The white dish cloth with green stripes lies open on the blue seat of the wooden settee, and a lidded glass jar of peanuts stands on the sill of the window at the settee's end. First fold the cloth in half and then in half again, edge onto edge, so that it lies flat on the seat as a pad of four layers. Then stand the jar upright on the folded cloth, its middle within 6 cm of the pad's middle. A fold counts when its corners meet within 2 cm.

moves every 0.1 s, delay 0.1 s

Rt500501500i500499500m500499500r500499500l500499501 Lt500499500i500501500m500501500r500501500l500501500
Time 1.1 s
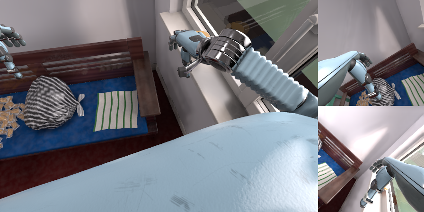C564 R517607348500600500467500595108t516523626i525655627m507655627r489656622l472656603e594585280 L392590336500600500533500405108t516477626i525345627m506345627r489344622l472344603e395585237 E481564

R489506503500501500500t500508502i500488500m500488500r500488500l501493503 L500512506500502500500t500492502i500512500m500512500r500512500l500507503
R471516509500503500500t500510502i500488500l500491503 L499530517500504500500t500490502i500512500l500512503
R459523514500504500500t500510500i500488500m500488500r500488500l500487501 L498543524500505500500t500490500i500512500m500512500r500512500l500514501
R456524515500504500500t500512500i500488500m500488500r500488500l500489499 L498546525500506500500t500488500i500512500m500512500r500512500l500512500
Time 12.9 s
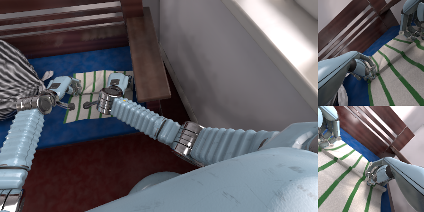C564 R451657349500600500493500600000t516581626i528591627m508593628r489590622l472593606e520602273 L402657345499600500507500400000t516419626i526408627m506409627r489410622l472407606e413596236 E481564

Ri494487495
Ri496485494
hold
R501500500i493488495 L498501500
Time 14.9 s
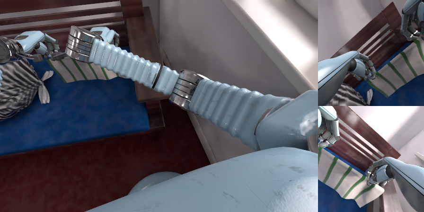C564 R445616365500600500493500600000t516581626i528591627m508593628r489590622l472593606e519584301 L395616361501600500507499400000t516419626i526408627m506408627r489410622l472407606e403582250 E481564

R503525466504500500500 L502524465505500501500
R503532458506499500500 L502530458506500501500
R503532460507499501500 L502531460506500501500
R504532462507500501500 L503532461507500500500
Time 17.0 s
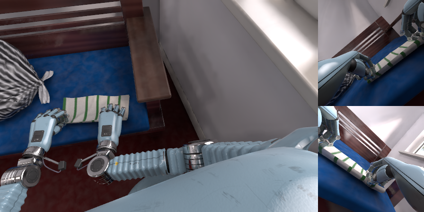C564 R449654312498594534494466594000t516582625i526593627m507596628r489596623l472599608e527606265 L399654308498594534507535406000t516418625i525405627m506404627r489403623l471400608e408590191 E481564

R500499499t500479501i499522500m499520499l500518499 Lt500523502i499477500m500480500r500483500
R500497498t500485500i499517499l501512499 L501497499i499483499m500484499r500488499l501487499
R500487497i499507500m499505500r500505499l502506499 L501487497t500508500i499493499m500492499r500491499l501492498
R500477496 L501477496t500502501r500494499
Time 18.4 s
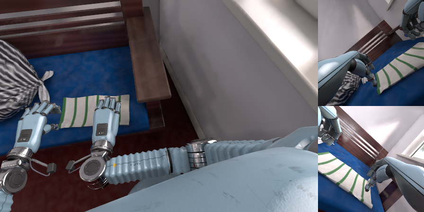C564 R449641309498594534493466594038t516562627i525616628m506616627r489617622l472619606e529606266 L399641305498594534507535406044t516441628i525381627m506380627r489380622l472378606e410589184 E481564

hold
hold
R506486498496495497500 L504498505499508501500
R512473496491490494500 L508496508498515502500
R515469495489488492500 L507496509497517503500
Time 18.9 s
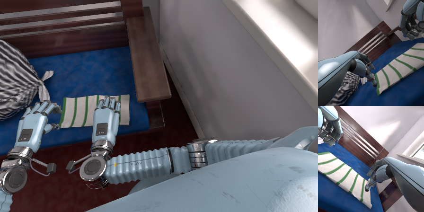C564 R451637308499595530488470595038t516562627i525616628m506616627r489617622l472619606e534607268 L401641306499594534499534406044t516441628i525381627m506380627r489380622l472378606e399581188 E481564

R516470495489488492500e517497517 L507497508496518503500
R516474494490489492500 L506496507496518503500
R516479492490489492500 L504496506496517503500
R514487491491491493500 L504495507496517502500
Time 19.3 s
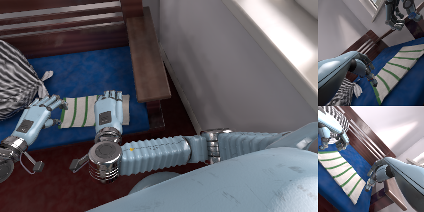C564 R458626305507599515468488594038t516562627i525616628m506616627r489617622l472619606e541606274 L404639310503596529473529408044t516441628i525381627m506380627r489380622l472378606e381559207 E481564

R512494492493493494500 L505495508496517502500
R510497492494494495500 L506495508496517503500
R510498492494494495500 L507496507496517503500
R511501491494494495500 L507496508496517503500
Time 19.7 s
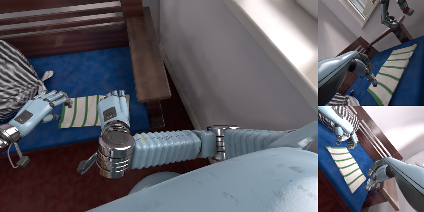C564 R464623300514599505457501590038t516562627i525616628m506616627r489617622l472619606e544605276 L406638313505597523449523417044t516441628i525381627m506380627r489380622l472377606e377547224 E481564

R511503490494494495500 L507496508496518503500
R511504490494494496500 L507496508496518503500
R511506490494494496500e510498503 L507497507496517502500
R511508489494494496500 L507497507496517502500
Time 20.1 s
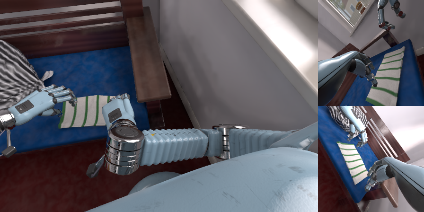C564 R469624296520598498449512585038t516562627i525616628m506616627r489617622l472619606e548605276 L409636316506598517428516432044t516441628i525381627m506380627r489380622l472377606e378542238 E481564

R511509488494494495500 L507497508496517503500
R511509487494493495500 L507497508497517503500
R512510487494493496500 L507497507497517503500
R512511487494494496500 L507497507497517503500
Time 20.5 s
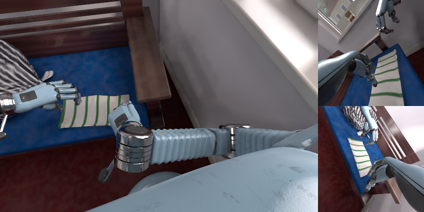C564 R474628290528596492442523578038t516562627i525616628m506616627r489617622l472619606e554605275 L412635318506599510412510453044t516441628i525381627m506380627r489380622l472377606e382541250 E481564

R512511487494494495500 L507496507497517503500
R512511487494494495500 L506497507496517503500
R512511487493494496500 L506497507496517503500
R512511487493494496500 L507497507497517503500
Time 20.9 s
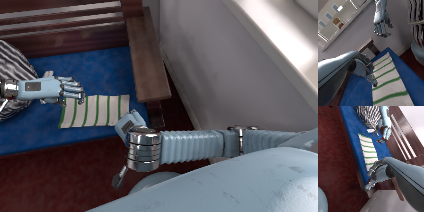C564 R480633284535593486437534570038t516562627i525616628m506616627r489617622l472619606e558604274 L414634321503600504403504477044t516441628i525381627m506380627r489380622l472377606e389543263 E481564

R511510488494494496500 L507497507497515503500
R507506492 L504498504498509502500
R502502498499499499500 L502499502499503501500
hold
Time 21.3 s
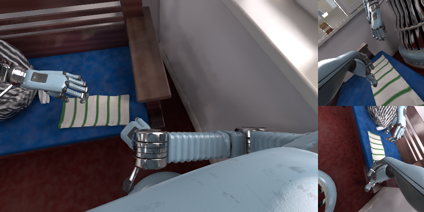C564 R484637280540590483434542563038t516562627i525616628m506616627r489617622l472619606e561604273 L416633323500600500400500495044t516441628i525381627m506380627r489380622l472377606e395544270 E481564

hold
hold
hold
L508515500
L517530500
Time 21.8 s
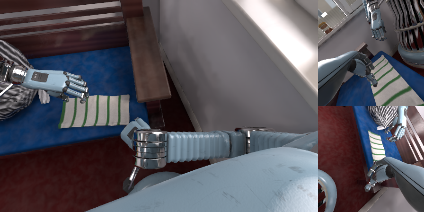C564 R483637280540590482434542562038t516562627i525616628m506616627r489617622l472619606e561604273 L416634323500600500400500495044t516441628i525381627m506380627r489380622l472377606e396546270 E481564

L521536501
L520534501
L516531500501499501500
L511526500
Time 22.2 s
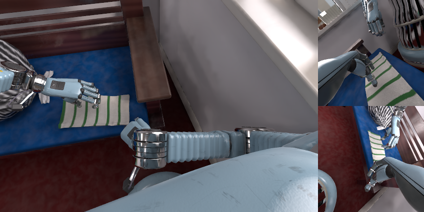C564 R483636280540590482434542563038t516562627i525616628m506616627r489617622l472619606e561604273 L425649323500600499400500495044t516441628i525381627m506380627r489380622l472377606e403558272 E481564

L505518500
L501513500
L500508500
L500505500
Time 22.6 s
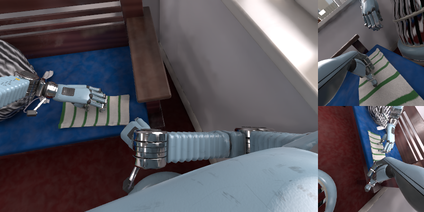C564 R483637280540590482434542562038t516562627i525616628m506616627r489617622l472619606e561604273 L427657323500600500400500494044t516441628i525381627m506380627r489380622l472377606e408565273 E481564

L500503500
hold
hold
Lt500496499i500505500m500505500r500505500l500505500
hold
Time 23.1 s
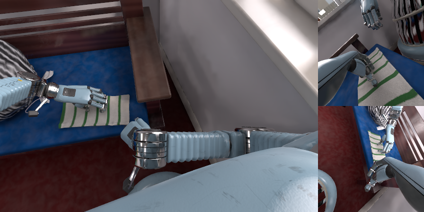C564 R483637280540590482434542562038t516562627i525616628m506616627r489617622l472619606e561604273 L427657324500600500400500494044t516441628i525381627m506381627r489380622l472378606e408565274 E481564

L500502499t500495499i500505500m500505500r500505500l500505500
Lt500495499i500505500m500505500r500505500l500505500
Lt500495500i500505501r500505500l500505500
L500503499t500495502i500505501m500505501r500505500l500505500
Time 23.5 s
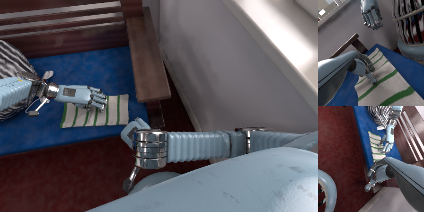C564 R483637280540590482434542563038t516562627i525616628m506616627r489617622l472619606e561604273 L427657324500600500400500494030t516434626i525387627m506387627r489387622l472385606e408565273 E481564

Lt500495500i500505501m500505501r500505500l500505500
Lt500494499i499505500m500505500r500505500l500505500
R500500500 L500504498i500505500m500505500r500505500l500505500
Li500505500m500505500r500505500l500505500
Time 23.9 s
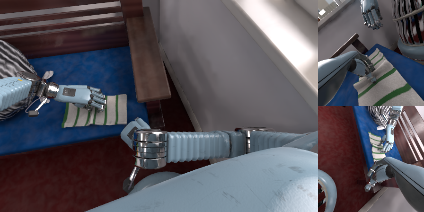C564 R483637280540590482434542562038t516562627i525616628m506616627r489617622l472619606e561604273 L427657324500600500400500494019t516428627i525393627m506393627r489393622l472392606e409565274 E481564

Li500505501m500505500r500505500l500505500
Li500505501m500505500r500505500l500505500
Li500505501m500505500r500505500l500505500
Lt500495499i500505500m500505500r500505500l500505500
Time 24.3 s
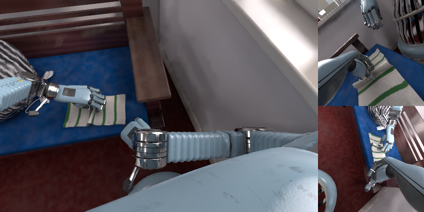C564 R483637280540590482434542562038t516562627i525616628m506616627r489617622l472619606e561604273 L427657324500600501400500494009t516425627i525399627m506399627r489400623l472398606e408565274 E481564

L500503498i500506500m500505500r500505500l500505500
Li500506500m500505500r500505500l500505500
L500502499t500498500i500506500m500505500r500505500l501505500
Lt500501500i499506500m500505500r500505500
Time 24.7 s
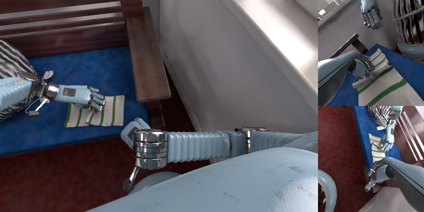C564 R483637280540590482434542562038t516562627i525616628m506616627r489617622l472619606e561604273 L427657324500600500400500494001t516422626i526405627m506405627r489406622l472404606e408565273 E481564

L500503499m500505500
Lt501493498i499504499m500502499l500501500
L499503498t502484494i498507497m500503498
Lt503476490i497512495m499506497
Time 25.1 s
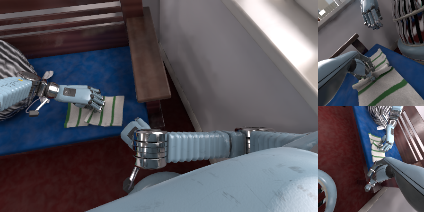C564 R483636280540590482434542563038t516562627i525616628m506616627r489617622l472619606e561604273 L427657324500600500400500494000t516423627i525408627m507407628r489410622l473407606e408565274 E481564

Lt503476489i496513495
hold
hold
Li499515495
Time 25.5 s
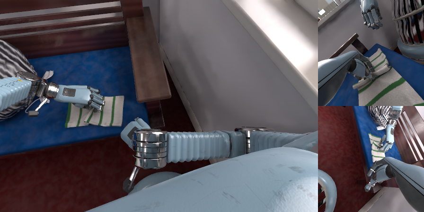C564 R483637280540590482434542562038t516562627i525616628m506616627r489617622l472619606e561604273 L427657324499600500400500494000t514420626i522407627m506407627r489410622l472407606e408565273 E481564

hold
hold
Li497514495
hold
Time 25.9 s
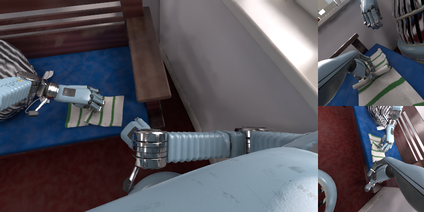C564 R483636280540590482434542562038t516562627i525616628m506616627r489617622l472619606e561604273 L427657324499600501400499494000t514420626i526408627m506407627r489410622l472407606e408565273 E481564

L493493498i495512496
L481477497
L472464498
L470460498
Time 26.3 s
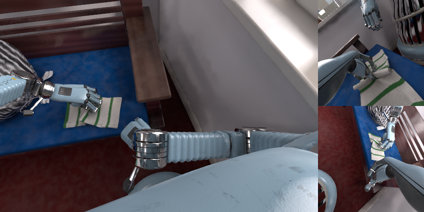C564 R483636280540590482434542562038t516562627i525616628m506616627r489617622l472619606e561604273 L421651323499600501400499494000t514419626i527409627m506406627r489410622l472407606e402558272 E481564

L471461498
L471461498499501499500
L471462498
L471462498
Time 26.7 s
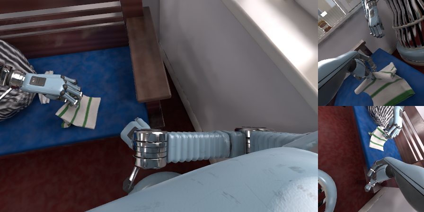C564 R483636280540590482434542562038t516562627i525616628m506616627r489617622l472619606e561604273 L408634323500600500400500494000t514419626i527409627m506406627r489410622l472407606e395548269 E481564

L471462497
L471462498
L479472499
L491488499
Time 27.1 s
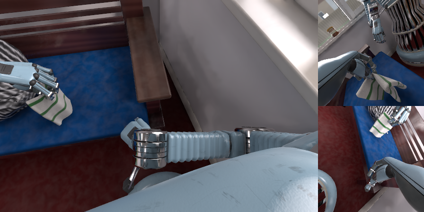C564 R483636280540590482434542562038t516562627i525616628m506616627r489617622l472619606e561604273 L396617322500600500400500494000t514419626i527409627m506406627r489410622l472407606e394542269 E481564

L499498500
hold
hold
L518512501500500502500
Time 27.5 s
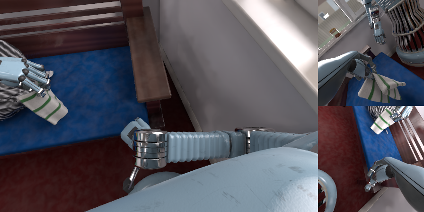C564 R483636280540590482434542562038t516562627i525616628m506616627r489617622l472619606e561604273 L395616322500600500400500495000t514419626i527409627m506406627r489410622l472407606e394543269 E481564

L536525503500499505500
L542530503500499507500e495484497
L541530503500500509500e501489504
L539530502500500510500e504494508
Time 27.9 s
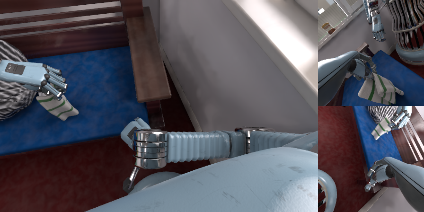C564 R483637280540590482434542563038t516562627i525616628m506616627r489617622l472619606e561604273 L408626323492600499401492494000t514419626i527409627m506406627r489410622l472407606e392537268 E481564

L538530502500500510500
L538530502500500510500
L537529502500500510500
L536525501500500510500
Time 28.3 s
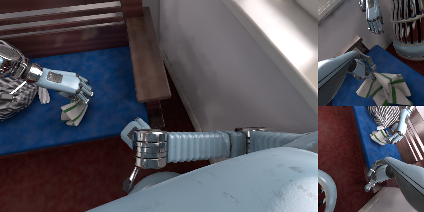C564 R483637280541590482434542562038t516562627i525616628m506616627r489617622l472619606e561604273 L424640324476597498403476494000t514419626i527409627m506406627r489410622l472407606e397537274 E481564

L535522501500500510500
L534519502500500509500
L534516502500500509500
L534515501500500509500
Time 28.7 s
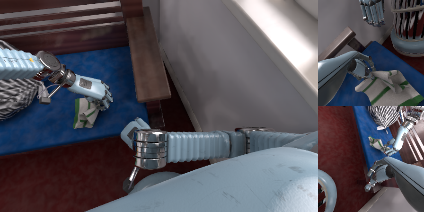C564 R483637280541590482434542562038t516562627i525616628m506616627r489617622l472619606e561604273 L438650325462592497408462494000t514419626i527409627m506406627r489410622l472407606e409536284 E481564

L531513502500501508500
L519508501
L507502500500500501500
hold
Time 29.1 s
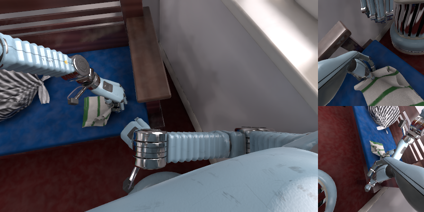C564 R483637280540590482434542562038t516562627i525616628m506616627r489617622l472619606e561604273 L448654325453588497412453495000t514419626i527409627m506406627r489410622l472407606e418536290 E481564

L500499500501500500500
hold
hold
hold
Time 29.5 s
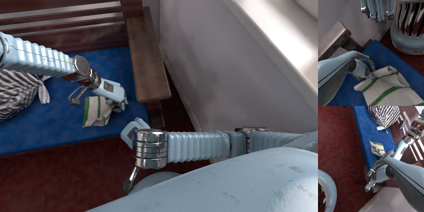C564 R483637280540590482434542562038t516562627i525616628m506616627r489617622l472619606e561604273 L449654325453588497412453494000t514419626i527409627m506406627r489410622l472407606e418535290 E481564

hold
L500501499
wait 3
L501499500t504481492i495510497m500507498r500498500l500499500
L502499500t503492497i497501499m501498499r500490501l499491501
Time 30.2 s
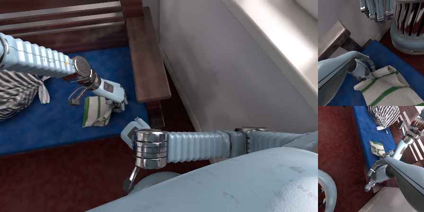C564 R483637280540590482434542562038t516562627i525616628m506616627r489617622l472619606e561604273 L449654325453588497412453495000t514419626i527409627m506406627r489410622l472407606e418536290 E481564

Lt503509501i500486501m501486500r500482501l499481501
L501499500t503517501i500479500m501481500r500479500
L501499500t502519501i499478500m500483500r500485499l501487500
L502498500t500509501i498488500m500492500r500492499l501491499
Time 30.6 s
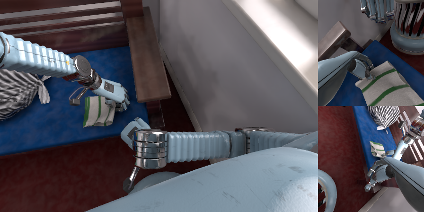C564 R483637280540590482434542562038t516562627i525616628m506616627r489617622l472619606e561604273 L449654325453588497412453495022t517429626i526392627m507390627r489390623l471389607e418535290 E481564

L503489500t500503501i499497500
L504479500t500502501
L505475500t500502498
L505477500499500500500t500499498
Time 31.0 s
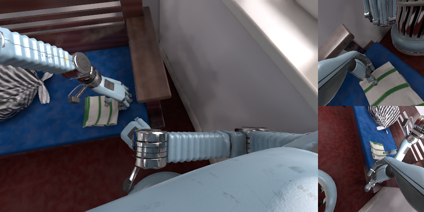C564 R483637280540590482434542562038t516562627i525616628m506616627r489617622l472619606e561604273 L451648325453588498412453494036t516438628i525385627m507385627r489385622l472382607e418528291 E481564

L503486500
hold
hold
hold
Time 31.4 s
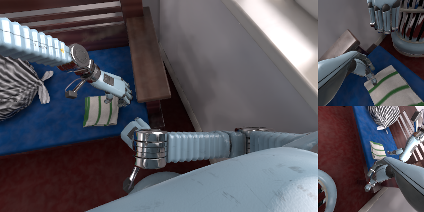C564 R483637280540590482434542562038t516562627i525616628m506616627r489617622l472619606e561604273 L452643325453588497412453495035t516437627i525385627m507385627r489385622l472382606e419525291 E481564

L494501490500500494500
L489502481501500487500
L485503478501500485500
L486504480501500485500
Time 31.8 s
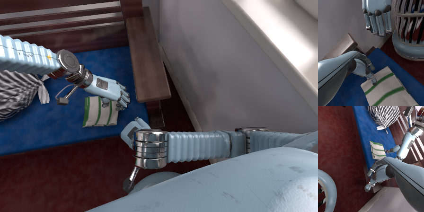C564 R483637280540590482434542562038t516562627i525616628m506616627r489617622l472619606e561604273 L449644319467594498406467494035t516437627i525385627m507385627r489385622l472382606e405530282 E481564

L488507482501500487500
L489510485501500489500
L493513490
L497516495500500498500
